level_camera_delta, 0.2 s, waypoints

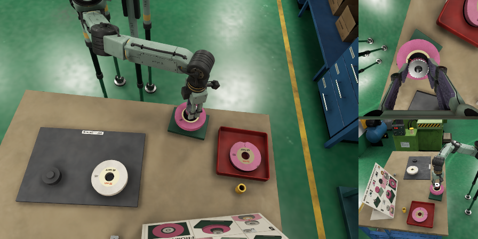R 105 823 512, 0 100 0, 31 0 -95, 44. Camera 951, 6 87 49, 100 -7 0

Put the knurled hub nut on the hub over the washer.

R500500500500501500514
